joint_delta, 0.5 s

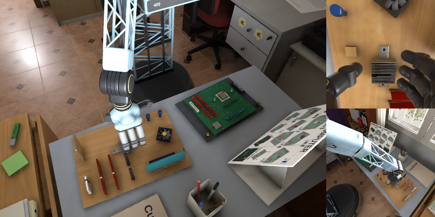R joints 33 53 -2 87 3 39 -32, 691 -428 813, 3 0 -100, 100 -9 3, 68, tips 0 -46 176, 30 45 178, 0 45 178, -30 45 178. Torso joints 505. Camera 1146 -508 1552, -55 27 -79, 45 89 -1

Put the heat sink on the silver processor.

R542514526490507467453501t500498500i500499500m500499500r500499500
